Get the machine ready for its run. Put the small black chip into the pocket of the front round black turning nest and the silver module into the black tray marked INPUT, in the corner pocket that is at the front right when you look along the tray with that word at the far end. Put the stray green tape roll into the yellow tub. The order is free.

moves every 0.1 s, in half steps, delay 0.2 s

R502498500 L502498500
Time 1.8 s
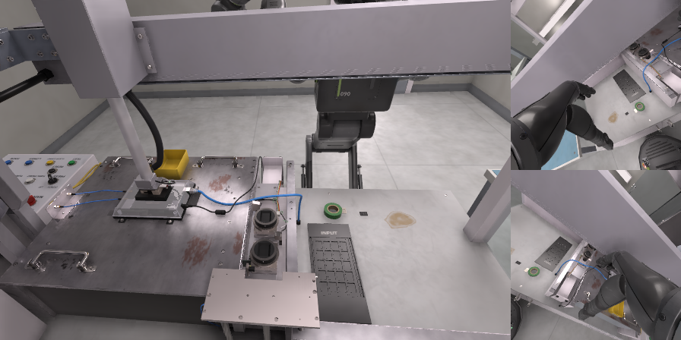C538 R511549443498600501491501400096t515488623i521606624m504606625r487607622l472604602e472531528 L574549445503600499507501600096t515512623i521394624m504394625r487393622l472396602e650529447

hold
Ri501500500r500489501l500498501
Ri502500500m501500500r500458494l502476507
Rm502500500r502437467l506446496
Rm502500500r503451448l507440468 L504500498
Ri501500500l505464455
Rl501491466
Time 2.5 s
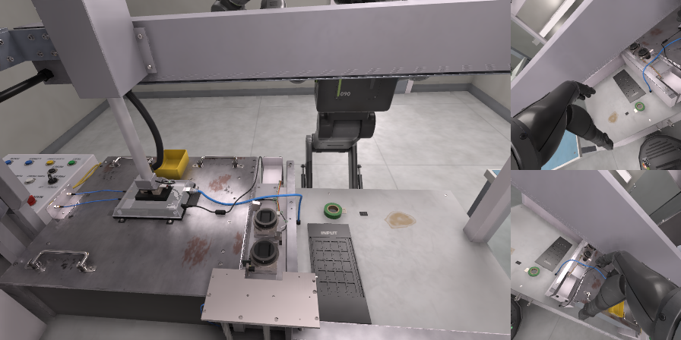C538 R511549443498600501491501400096t515488623i523605624m505606625r489548601l476560605e472531528 L574549445503600499507501600096t515512623i521394624m504394625r487393622l472396602e650529447

Rl500501485
Rr500501495
Rl500500497
R498500498500502500500
R490502501500506498500
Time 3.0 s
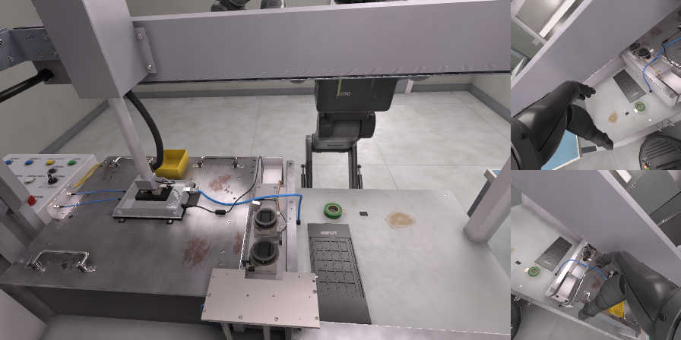C538 R511549444498600501491501400096t515488623i524605624m506606625r490540568l479539561e472531528 L574549445503600499507501600096t515512623i521394624m504394625r487393622l472396602e650529447

R478506502499508494500
R468510505497512490500e484526518
R460516506497514488500e482530522
R455520508499518488500e478536524
R451526508499520486500e474546520
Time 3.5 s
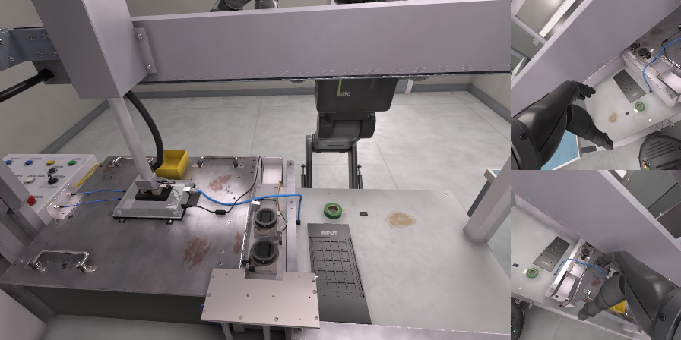C538 R506551444502600500484500401096t515488623i524605624m506606625r490540566l478539559e469534530 L574549445503600499507501600096t515512623i521394624m504394625r487393622l472396602e650529447

R448534507498522482500e470554521
R448542505498522480500e468562519
R452548502500520478500e467568513
R458556500502520478500e468572505
R467564493504518476500e470576499
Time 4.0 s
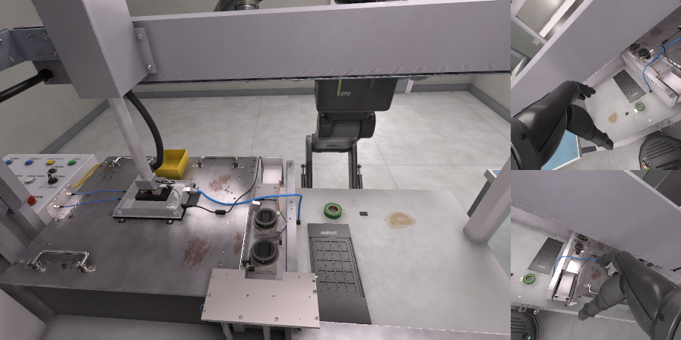C538 R494559446517599497468503405096t515488623i524605624m506606625r490540566l478539559e463546535 L574549445503600499507501600096t515512623i521394624m504394625r487393622l472396602e650529447

R479570488504516476500e469582491
R494574480506512475500e470584479
R510576473506508477500e473582466
R525576468508504479500e478578452
R541572462508502481500e481572442
